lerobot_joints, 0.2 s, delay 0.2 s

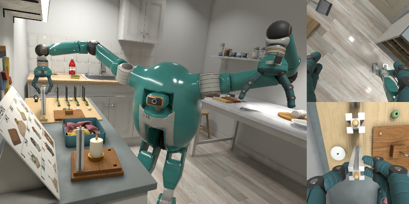R joints 84 131 -89 88 -65 79 13, 233 -683 165, 0 0 -100, -77 64 0, 17, tips 0 -19 145, 12 15 146, -12 15 146. L joints 117 125 -67 116 -66 101 -67, 325 453 338, 30 0 -95, 0 -100 0, 126, tips 0 75 145, 12 -74 147, -12 -74 147. Torso joints 451. Base. Camera 1094 359 451, -90 -36 -23, -39 92 10
{"right_j1.pos": 84.2, "right_j2.pos": 131.4, "right_j3.pos": -88.8, "right_j4.pos": 88.0, "right_j5.pos": -64.9, "right_j6.pos": 79.3, "right_j7.pos": 13.1, "right_grip.pos": 14, "right_thumb_x.pos": 0.0, "right_thumb_y.pos": -19.0, "right_thumb_z.pos": 144.6, "right_index_x.pos": 11.5, "right_index_y.pos": 15.5, "right_index_z.pos": 146.4, "right_middle_x.pos": -11.5, "right_middle_y.pos": 15.2, "right_middle_z.pos": 146.1, "left_j1.pos": 117.1, "left_j2.pos": 124.7, "left_j3.pos": -66.5, "left_j4.pos": 116.3, "left_j5.pos": -66.1, "left_j6.pos": 100.6, "left_j7.pos": -66.9, "left_grip.pos": 100, "left_thumb_x.pos": 0.0, "left_thumb_y.pos": 75.1, "left_thumb_z.pos": 145.4, "left_index_x.pos": 11.5, "left_index_y.pos": -74.1, "left_index_z.pos": 146.5, "left_middle_x.pos": -11.5, "left_middle_y.pos": -74.1, "left_middle_z.pos": 146.5, "t1.pos": 450.7, "forward.pos": 0.0, "left.pos": 0.0, "turn_left.pos": 0.0}

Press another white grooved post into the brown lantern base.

{"right_j1.pos": 85.9, "right_j2.pos": 132.8, "right_j3.pos": -81.9, "right_j4.pos": 94.2, "right_j5.pos": -66.6, "right_j6.pos": 85.2, "right_j7.pos": 21.3, "right_grip.pos": 2, "right_thumb_x.pos": 0.0, "right_thumb_y.pos": 4.4, "right_thumb_z.pos": 133.9, "right_index_x.pos": 11.5, "right_index_y.pos": -3.3, "right_index_z.pos": 138.6, "right_middle_x.pos": -11.5, "right_middle_y.pos": -2.5, "right_middle_z.pos": 138.4, "left_j1.pos": 117.0, "left_j2.pos": 124.7, "left_j3.pos": -66.7, "left_j4.pos": 116.4, "left_j5.pos": -66.2, "left_j6.pos": 100.3, "left_j7.pos": -67.0, "left_grip.pos": 100, "left_thumb_x.pos": 0.0, "left_thumb_y.pos": 75.1, "left_thumb_z.pos": 145.4, "left_index_x.pos": 11.5, "left_index_y.pos": -74.1, "left_index_z.pos": 146.5, "left_middle_x.pos": -11.5, "left_middle_y.pos": -74.1, "left_middle_z.pos": 146.5, "t1.pos": 451.5, "forward.pos": -0.1, "left.pos": -0.1, "turn_left.pos": 0.0}
